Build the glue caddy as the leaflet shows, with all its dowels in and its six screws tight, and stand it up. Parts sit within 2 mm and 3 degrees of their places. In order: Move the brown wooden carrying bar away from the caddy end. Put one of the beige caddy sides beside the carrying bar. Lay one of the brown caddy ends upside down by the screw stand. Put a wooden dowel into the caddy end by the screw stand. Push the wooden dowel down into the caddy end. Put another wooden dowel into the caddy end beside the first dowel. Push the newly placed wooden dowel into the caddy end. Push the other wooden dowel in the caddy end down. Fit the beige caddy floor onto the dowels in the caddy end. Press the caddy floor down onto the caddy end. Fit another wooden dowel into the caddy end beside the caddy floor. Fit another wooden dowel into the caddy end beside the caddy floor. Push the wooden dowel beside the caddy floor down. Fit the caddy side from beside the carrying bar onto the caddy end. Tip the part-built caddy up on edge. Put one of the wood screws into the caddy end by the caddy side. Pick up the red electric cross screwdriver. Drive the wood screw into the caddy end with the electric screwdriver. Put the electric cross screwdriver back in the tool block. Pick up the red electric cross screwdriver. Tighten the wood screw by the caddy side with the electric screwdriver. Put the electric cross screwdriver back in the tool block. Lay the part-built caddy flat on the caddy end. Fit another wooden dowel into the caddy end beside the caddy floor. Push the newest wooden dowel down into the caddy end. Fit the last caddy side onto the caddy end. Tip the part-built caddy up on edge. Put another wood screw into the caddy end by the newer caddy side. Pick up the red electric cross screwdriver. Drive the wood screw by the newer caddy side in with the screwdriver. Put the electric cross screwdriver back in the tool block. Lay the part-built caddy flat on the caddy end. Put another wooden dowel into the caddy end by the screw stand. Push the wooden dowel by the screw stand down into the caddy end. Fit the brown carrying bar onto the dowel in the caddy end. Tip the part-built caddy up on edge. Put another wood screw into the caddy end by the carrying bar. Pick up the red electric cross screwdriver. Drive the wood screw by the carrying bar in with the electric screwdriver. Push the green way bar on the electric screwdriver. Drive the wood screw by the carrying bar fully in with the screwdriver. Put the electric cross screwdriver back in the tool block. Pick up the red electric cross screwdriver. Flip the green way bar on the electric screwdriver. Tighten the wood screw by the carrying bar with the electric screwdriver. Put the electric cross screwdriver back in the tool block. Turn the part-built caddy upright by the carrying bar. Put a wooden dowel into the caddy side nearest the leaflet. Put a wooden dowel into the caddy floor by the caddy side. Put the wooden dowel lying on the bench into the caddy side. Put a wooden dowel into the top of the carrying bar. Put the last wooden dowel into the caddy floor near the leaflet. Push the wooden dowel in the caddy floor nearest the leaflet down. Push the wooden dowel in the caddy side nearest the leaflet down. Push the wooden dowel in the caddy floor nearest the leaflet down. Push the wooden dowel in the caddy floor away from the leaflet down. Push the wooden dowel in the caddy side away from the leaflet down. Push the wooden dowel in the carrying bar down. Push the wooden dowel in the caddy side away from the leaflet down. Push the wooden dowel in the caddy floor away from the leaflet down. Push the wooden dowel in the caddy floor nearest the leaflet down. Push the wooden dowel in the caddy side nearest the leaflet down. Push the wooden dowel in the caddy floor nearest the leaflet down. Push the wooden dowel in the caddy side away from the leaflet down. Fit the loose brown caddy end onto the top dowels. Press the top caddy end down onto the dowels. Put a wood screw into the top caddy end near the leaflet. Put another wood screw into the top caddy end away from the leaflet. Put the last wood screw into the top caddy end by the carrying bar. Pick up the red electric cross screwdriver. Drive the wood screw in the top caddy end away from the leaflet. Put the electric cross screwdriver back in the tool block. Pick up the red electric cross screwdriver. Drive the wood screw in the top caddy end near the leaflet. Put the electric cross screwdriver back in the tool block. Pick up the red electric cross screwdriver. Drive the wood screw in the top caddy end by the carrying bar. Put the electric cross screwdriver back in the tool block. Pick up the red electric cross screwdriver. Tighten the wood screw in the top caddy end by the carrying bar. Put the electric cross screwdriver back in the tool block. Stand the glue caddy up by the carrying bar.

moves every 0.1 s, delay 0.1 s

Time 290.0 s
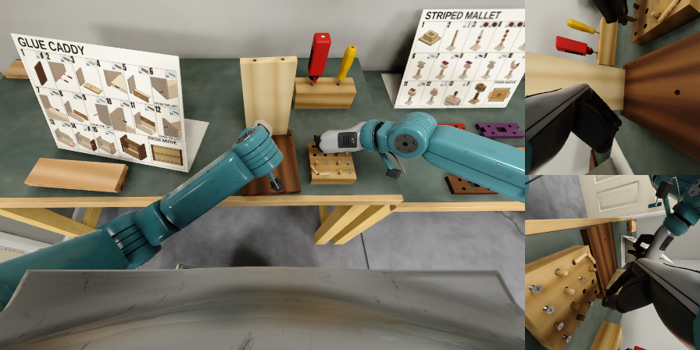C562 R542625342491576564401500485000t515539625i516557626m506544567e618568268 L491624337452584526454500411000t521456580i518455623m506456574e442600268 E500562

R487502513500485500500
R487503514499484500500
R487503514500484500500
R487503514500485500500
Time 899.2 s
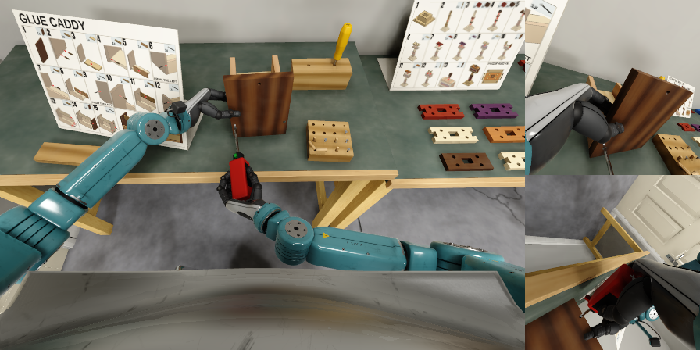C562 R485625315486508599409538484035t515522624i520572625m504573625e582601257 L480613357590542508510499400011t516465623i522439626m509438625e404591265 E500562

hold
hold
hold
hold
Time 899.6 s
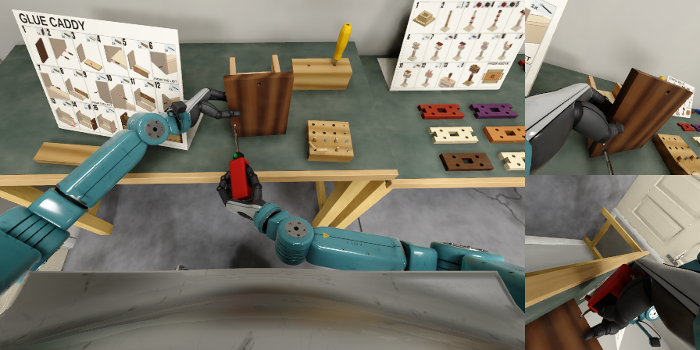C562 R485625315486508599409538484035t515522624i520572625m504573625e582601257 L480613357590542508510499400011t516465623i522439626m509438625e404591265 E500562

Lt507461478m496521489
hold
hold
hold
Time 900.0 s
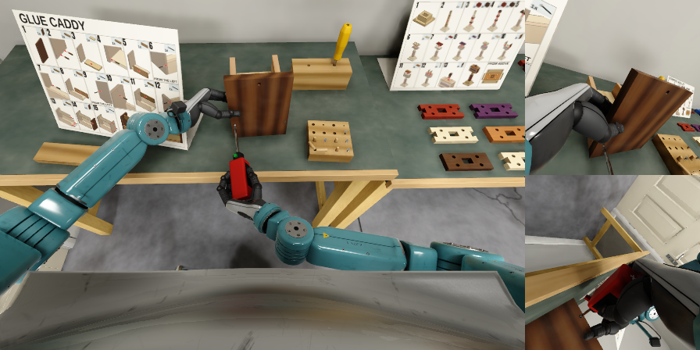C562 R485625315486508599409538484035t515522624i520572625m504573625e582601257 L480612357590542508510499400011t516465623i522439626m507438626e404591265 E500562

R499497506500501501500
R497497506500502501500
R496496505500503500500 L503503495
R496496505500503500500 L503504495
R496496505500503501500 L502505495
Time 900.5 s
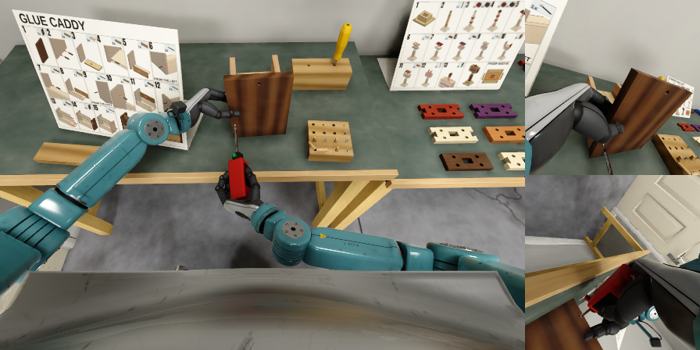C562 R484625315489509599408538487035t515522624i520572625m504573625e579602257 L480612357590542508510499400011t516465623i522439626m507438625e404591266 E500562

R497497506500503501500
hold
hold
R501498506
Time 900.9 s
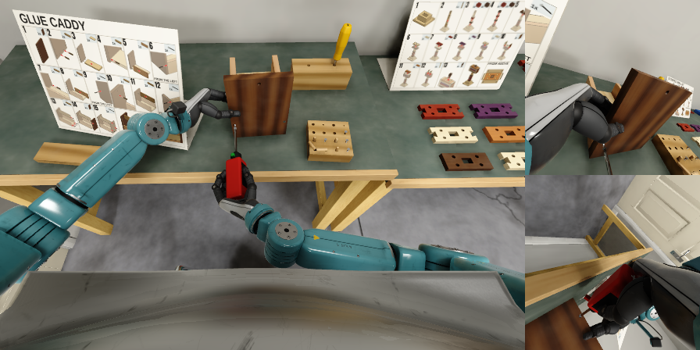C562 R482625315492509599408538489035t515522624i520572625m504573625e577603256 L480613357590542508509499400011t516465623i522439626m507438625e404591266 E500562

hold
hold
L502505494
R501498507
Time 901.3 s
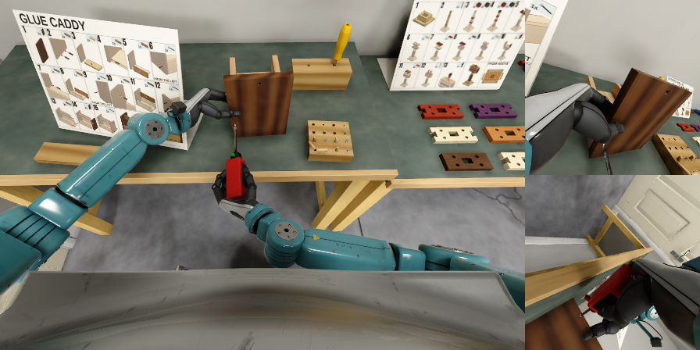C562 R482625315492509599408538489035t515522624i520572625m505573625e577603256 L480613357590542508509499400011t516465623i522439626m507438625e404591266 E500562

R501498508 L502506494
hold
R501499509 L502505493
hold
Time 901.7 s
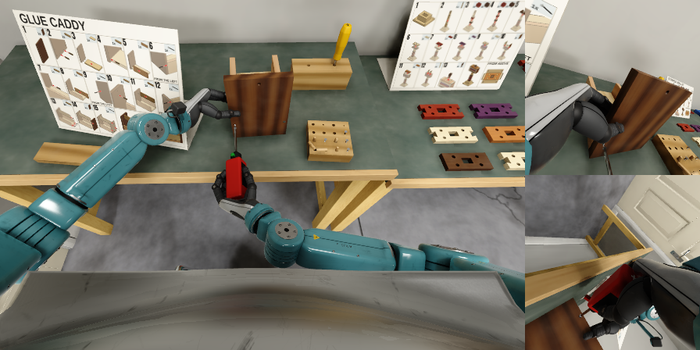C562 R482625315492510599408538489035t515522624i520572625m505573625e577603256 L480613357590542508510499400011t517465623i522439626m507438625e404591266 E500562

R500498510 Lt505459475i497533482m498518491
R500498511 L503505493
R501498511
R502498512
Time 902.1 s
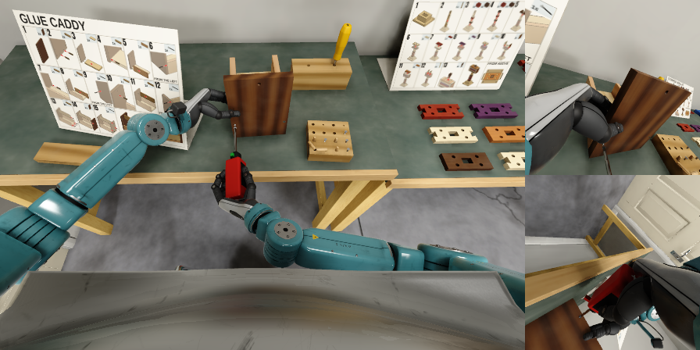C562 R482625316492509599408538489035t514522624i520572625m505573625e577603257 L480612357590542509510500400011t515463623i522438626m503437626e404591265 E500562

L502506493
R501498512
hold
hold
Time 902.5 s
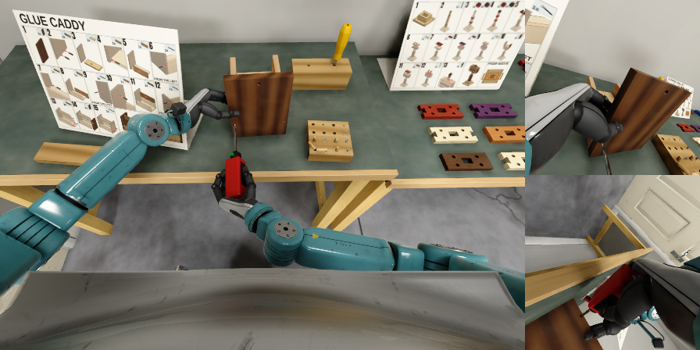C562 R482625316492510599408538489035t513523624i520572625m505574625e577603257 L480612357590542509510500400011t515463623i522437626m503436626e404591265 E500562

hold
hold
hold
hold
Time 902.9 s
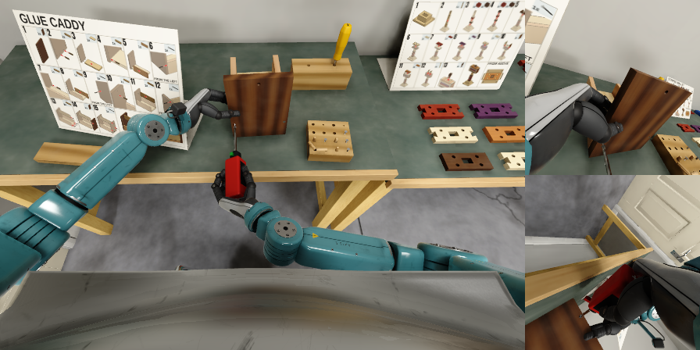C562 R482625316492510599408538489035t512523624i520572625m505574625e577603257 L480612357590542509510500400011t515463623i522437626m503436626e404591265 E500562

hold
hold
hold
hold
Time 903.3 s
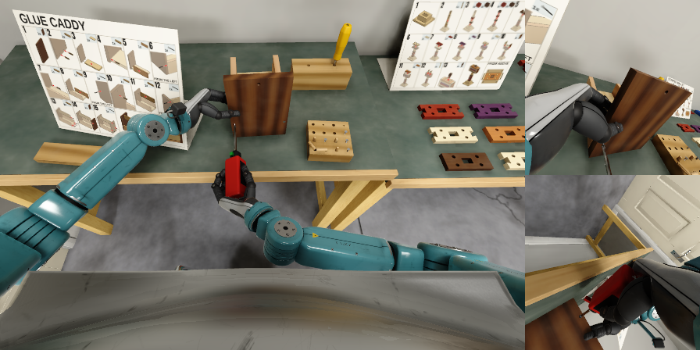C562 R482625316492510599408538489035t512523624i521572625m505574625e577603257 L480612357590542509510500400011t515463623i522437626m503436626e404591265 E500562

hold
Rt508539484i500473491
hold
hold
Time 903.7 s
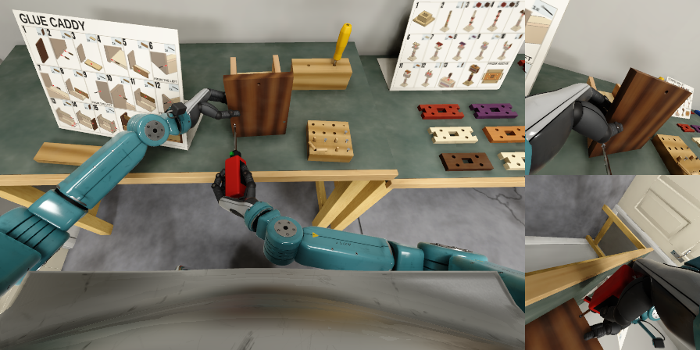C562 R482625316492509599408538489035t510523623i522572625m505574625e577603257 L480612357590542509510500400011t515463623i522437626m503436626e404591265 E500562

hold
hold
hold
hold
